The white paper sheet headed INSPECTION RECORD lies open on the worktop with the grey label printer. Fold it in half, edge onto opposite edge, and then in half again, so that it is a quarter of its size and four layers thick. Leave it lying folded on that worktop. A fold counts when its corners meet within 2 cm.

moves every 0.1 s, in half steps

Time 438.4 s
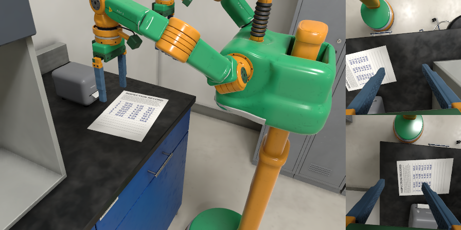C535 R495591491499600500457500409080e543542504 L464597411501600500457500410080e506548384

R504500502 L503500500
hold
L503498498501498502500
L501494492502494503500
R504500499 L500490483503490505500
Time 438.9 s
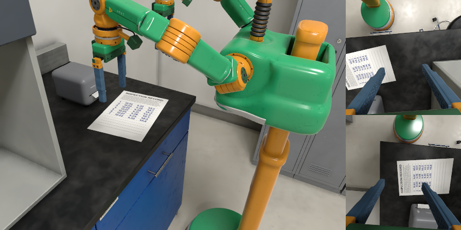C535 R495591491500600500458500409080e543542504 L463597410500600501459501409080e506549383

L498488477507486507500
L497488472510482507500e520502476
L498488467511480509500e523502474
L499488464514478510500e524508468
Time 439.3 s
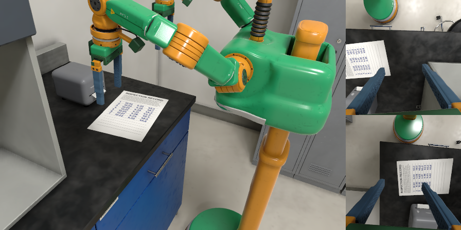C535 R495591491500600500457500409080e543542504 L462595404494600507470505405080e510549378

L499490464517474510500e524514465
L500494466520472510500e522522462
L499498468523474508500e525528463
L499502474527476507500e520536463
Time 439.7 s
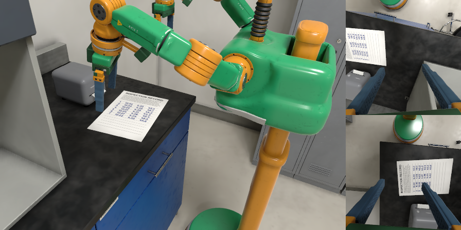C535 R495590491500600500457499409080e543542504 L462593398486597519485516402080e516554369

L498506484529476506500e517542466
L495512496531478505500e513546471
L493514510532482504500e505550477
L491514526536488502500e497556482
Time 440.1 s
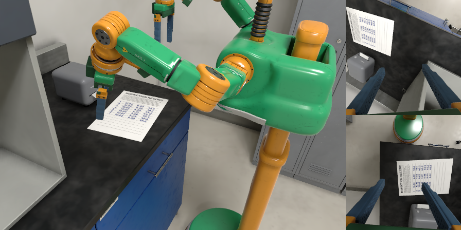C535 R495591491500600500457499409080e543543504 L460596395476589540501541409080e519565363

L491514546536494499500e490560490
L491522566535500494500e477560499
L492532589533506488500e462566512
Re500500497 L500544613530514481500e447562528
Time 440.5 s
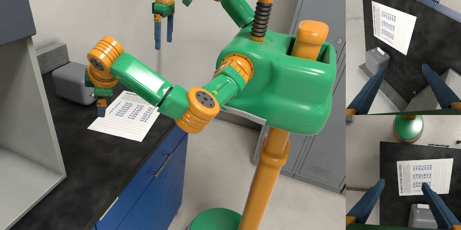C535 R495590491500600500457500409080e543542504 L457600408479577561504563422080e514577362

L513552631525522473500e438550540
L525552642515528472500e434536555
L539550640503530473500e435522564
L550544632495532479500e440510570
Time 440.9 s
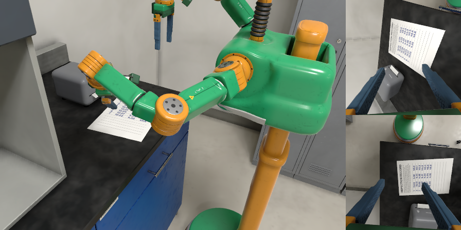C535 R495591491500600500457500410080e544542504 L461612436506571570504570429080e501585373

L555538618487532485500e446494573
L558534601481530491500e454480573
L554532582476528497500e459470574
Re495504496 L549532561471526504500e471462573
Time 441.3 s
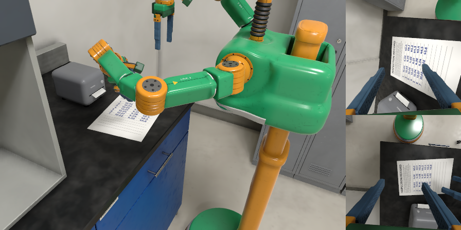C535 R495590491500600500457500409080e544542504 L471619458526579556492560420080e491582389

L539530544467520509500e478454570
L525528529465516513500e488452565
L514524512466512517500e494452561
L503520500468508521500e500452554
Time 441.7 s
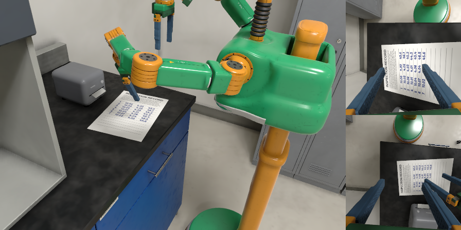C535 R495590491500600500457500409080e544542503 L476625465526590534479540411080e488572402

L493514493469506522500e507454547
L485508486474502521500e507458544
L481502484475500520500e512464533
L481500484480500520500e511470529
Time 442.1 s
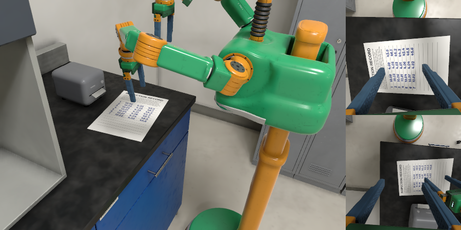C535 R495590491500600500457500409080e544542503 L473627463511599511471513405080e490563410

L482498486483500517500e510476525
L485496486488498514500e508482519
L490496490491498509500e505490514
L497498495e503494510
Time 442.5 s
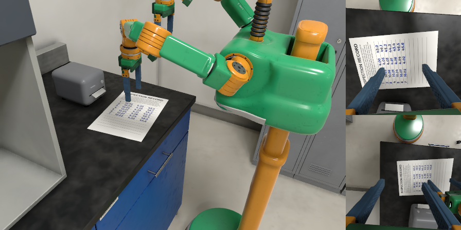C535 R495591491500600500457500409080e544542503 L470627460501600501471501404080e492559414

L499498498498500501500e500498507
Le501502504
L504500499
hold
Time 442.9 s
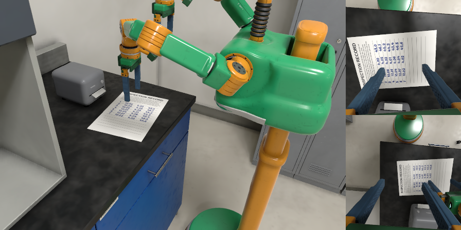C535 R495591491500600500457500410080e544542503 L469627460501600500471500404080e492558414

L500506507
L493528527
L487548544
L487562547500502503500
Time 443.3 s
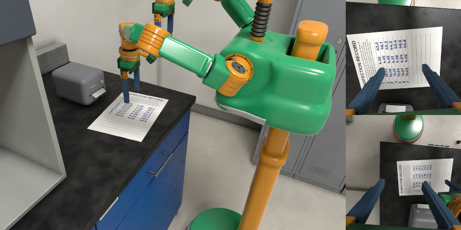C535 R495590491500600500457500409080e544542503 L468630463501600500471500404080e491562420

L488568538
L493574525
L498572511503500500500
L500560503
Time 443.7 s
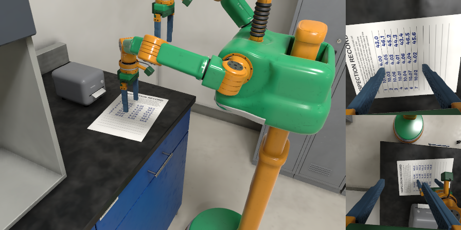C535 R495590491500600500457500410080e544542503 L466647470501600499471500404080e490572428

L502546499
L502534499
L503524500
L503514500
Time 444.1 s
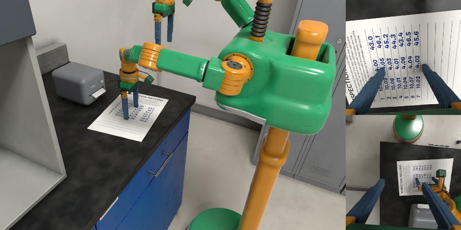C535 R495590491499600500457500409080e544542503 L465654470500600500471500404080e490577429

hold
hold
hold
L502514499502500499490
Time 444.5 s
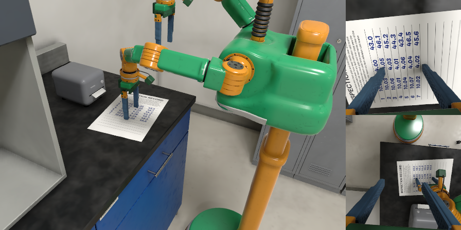C535 R495590491499600500457500409080e543543503 L466654470500600499470499404080e490577429

L502514499502500499490
L500514500502500499490
L500514500502500499490
L500514500502500499490
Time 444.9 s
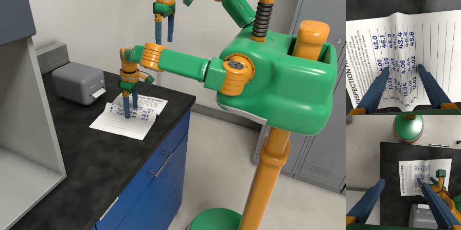C535 R496590491499600500457499409080e543543503 L466654470500600499470499404061e490577429

L500514500502500499490
L501514502502500499492
hold
L503510500502500499503
